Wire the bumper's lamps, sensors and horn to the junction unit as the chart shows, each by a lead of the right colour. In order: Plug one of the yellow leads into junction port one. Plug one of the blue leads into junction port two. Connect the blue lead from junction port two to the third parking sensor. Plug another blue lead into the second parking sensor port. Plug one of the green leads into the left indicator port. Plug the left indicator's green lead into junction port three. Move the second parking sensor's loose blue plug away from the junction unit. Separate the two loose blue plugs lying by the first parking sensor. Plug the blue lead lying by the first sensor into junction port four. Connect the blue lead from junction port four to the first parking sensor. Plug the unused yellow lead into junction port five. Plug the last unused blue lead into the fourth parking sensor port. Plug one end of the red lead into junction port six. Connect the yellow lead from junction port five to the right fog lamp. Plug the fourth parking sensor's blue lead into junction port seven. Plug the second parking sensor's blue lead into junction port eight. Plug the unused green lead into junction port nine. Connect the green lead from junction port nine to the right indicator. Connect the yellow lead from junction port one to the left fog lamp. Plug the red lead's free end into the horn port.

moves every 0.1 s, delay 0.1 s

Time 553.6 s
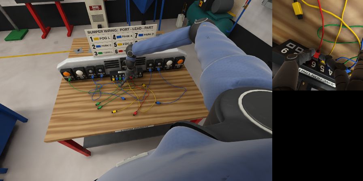C553 R488709447499596528418515445066t500482680i515626655m485515678e581572399 E470553

R496499500t500510493m500498498
Rt500504495m500495500
Rt500499496m500492501
Rt500499495
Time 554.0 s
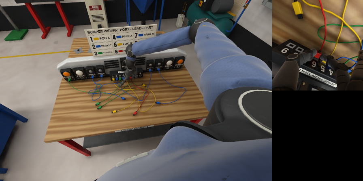C553 R488709447499596528417515446064t500485677i515626655m485518677e581572398 E470553

Rm500492501
Rt500505497
Rt500508500m500495500
Rt500509502m500497499
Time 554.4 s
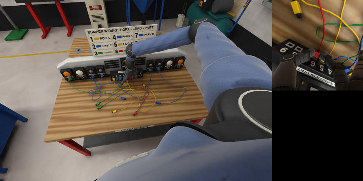C553 R488709447499596528417515446066t500481674i515626655m485513679e581572398 E470553

Rt500509502m500498497
Rt500509502m500502498
hold
hold
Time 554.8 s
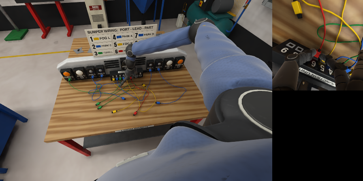C553 R488709447499596528417515446064t500485678i515626655m485516679e581572398 E470553

hold
Rt500492497m500496499
Rt500493497m500494499
Rt500493497m500492499
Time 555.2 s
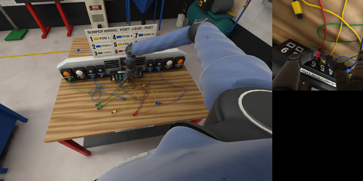C553 R488709447499596528417515446063t500486679i515626655m485516678e581572398 E470553

Rt500497497m500493500
Rt500502499m500496500
Rt500504501m500499501
Rm500503500
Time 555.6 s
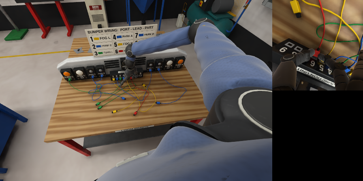C553 R487709447499596528417515446066t500480675i515626655m485511678e581572398 E470553

Rt500503501m500505500
Rt500504501m500507499
Rt500504501m500507499
Rt500504501m500507500
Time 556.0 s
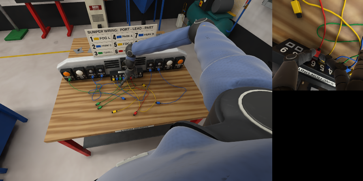C553 R488709447499596528417515446064t500484677i515626655m485514678e581572398 E470553

Rt500502500m500505501
Rt500499499m500502503
Rt500496498m500496502
Rt500490498m500492501
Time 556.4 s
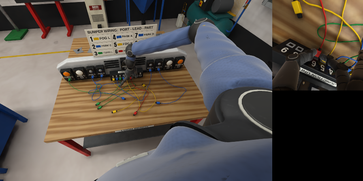C553 R488709447499596528417515446063t500486677i515626655m485517677e581572398 E470553

Rt500491497m500492501
Rt500487500
Rt500490502m500497500
Rt500494502m500501498
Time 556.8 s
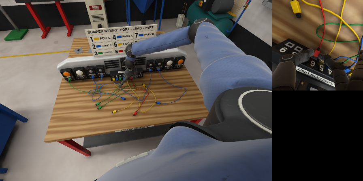C553 R487709447499596528417515446070t500476675i515626655m485511679e581572398 E470553

Rt500499502m500507499
Rm500508499
Rm500508499
Rm500508500
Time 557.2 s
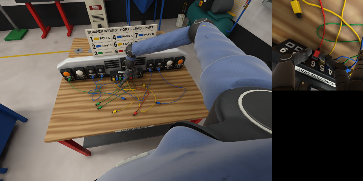C553 R488709447499596528417515446077t500470677i515626655m485514677e581572398 E470553

Rm500506501
Rm500504503
Rm500497502
Rm500492501
R500498497m500492501
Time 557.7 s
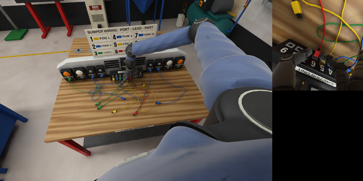C553 R488709447499596528417515446077t500471678i515626655m485515678e581572398 E470553

R501494494
R502493491500499499500m500497501e502496500
R502497489499496499500m500502500e501497500
R501501490499494499500m500505499
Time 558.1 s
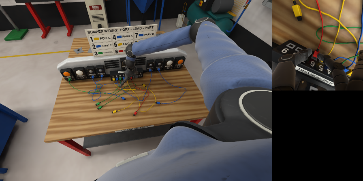C553 R488708444499596528418515445075t500470678i515626655m485509679e582571398 E470553

R501504493498492499500t500501499m500505499
R500504496498490499500
R500504498498490498500t500501499
R501503498498490498500
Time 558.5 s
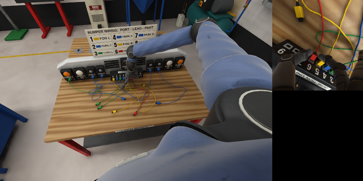C553 R489710442497597525426515434076t500471677i515626655m485514678e583571398 E470553

R500503497498491498500
R501502498498493499500
R500500498
R500499498500499500500
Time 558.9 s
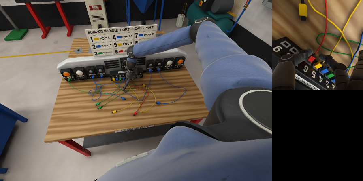C553 R489712442497598522435515426076t500472677i515626655m485514678e582571398 E470553

hold
R500498499
R500498499
Rt500508500m500496500
Rt500511501
Rt500512500
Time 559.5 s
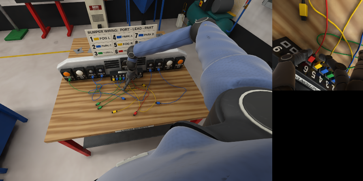C553 R489712442497597522435515425074t500473677i515626655m485514678e583571398 E470553

Rt500510500
hold
Rt500507499
Rt500508498
